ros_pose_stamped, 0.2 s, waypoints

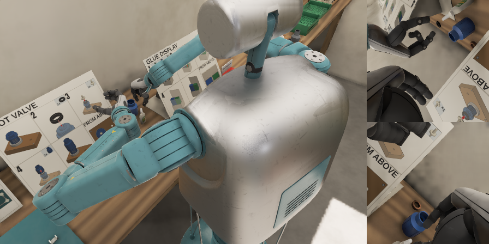R 554 73 891, 7 2 -100, 96 26 7, 15, tips 15 26 124, 15 68 125, 6 44 74. L 533 234 983, 86 49 -16, -49 87 0, 52, tips 15 -13 125, 21 -80 126, 4 -80 125. Base. Camera -250 429 1628, 57 -41 -71, -58 -81 0
right_pose: {position: {x: 0.5542, y: 0.0733, z: 0.8912}, orientation: {x: 0.608, y: 0.793, z: 0.028, w: 0.020}}
right_gripper: {position: 0.0150}
right_thumb: {thumb_x: 0.0148, thumb_y: 0.0257, thumb_z: 0.1242}
right_index: {index_x: 0.0151, index_y: 0.0677, index_z: 0.1251}
right_middle: {middle_x: 0.0063, middle_y: 0.0437, middle_z: 0.0741}
left_pose: {position: {x: 0.5328, y: 0.2344, z: 0.9827}, orientation: {x: -0.194, y: 0.738, z: 0.165, w: 0.625}}
left_gripper: {position: 0.0515}
left_thumb: {thumb_x: 0.0152, thumb_y: -0.0135, thumb_z: 0.1246}
left_index: {index_x: 0.0209, index_y: -0.0801, index_z: 0.1255}
left_middle: {middle_x: 0.0040, middle_y: -0.0800, middle_z: 0.1250}
base: {forward: 0.0000, left: 0.0000, turn_left: 0.000}

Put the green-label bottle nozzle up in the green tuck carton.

right_pose: {position: {x: 0.5583, y: 0.0704, z: 0.8612}, orientation: {x: 0.555, y: 0.831, z: 0.029, w: 0.019}}
right_thumb: {thumb_x: 0.0149, thumb_y: 0.0255, thumb_z: 0.1242}
right_index: {index_x: 0.0146, index_y: 0.0677, index_z: 0.1251}
right_middle: {middle_x: 0.0063, middle_y: 0.0436, middle_z: 0.0738}
left_pose: {position: {x: 0.5331, y: 0.2347, z: 0.9828}, orientation: {x: -0.194, y: 0.735, z: 0.165, w: 0.628}}
left_gripper: {position: 0.0517}
left_thumb: {thumb_x: 0.0144, thumb_y: -0.0131, thumb_z: 0.1245}
left_index: {index_x: 0.0208, index_y: -0.0799, index_z: 0.1255}
left_middle: {middle_x: 0.0039, middle_y: -0.0798, middle_z: 0.1250}
base: {forward: -0.0001, left: -0.0005, turn_left: 0.000}
